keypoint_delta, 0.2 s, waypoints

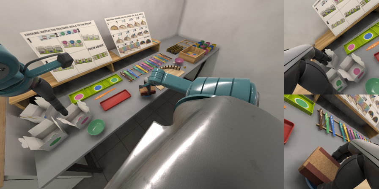R 38 495 472, 0 100 0, -21 0 98, 56, tips 15 11 124, 21 81 125, 4 82 125. L -270 238 174, 0 100 0, 80 0 -60, 96, tips 15 12 123, 21 -106 124, 4 -106 125. Base. Head -53 49. Camera 1357, 0 76 65, 100 0 0

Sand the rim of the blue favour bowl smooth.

R493502500498500514502500486t501528495i500482497m500489498 L500500501 B500500500
